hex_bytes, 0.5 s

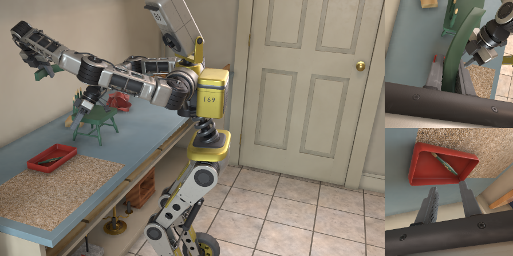R -469 664 1513, -45 78 -42, 33 -29 -90, 34. L -546 439 1509, 17 85 50, 95 0 -32, 18. Base. Camera 798, 1 40 92, 100 -3 0

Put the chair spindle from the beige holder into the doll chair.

9497614597D3824C98B1E800800800800800800FFD800800800
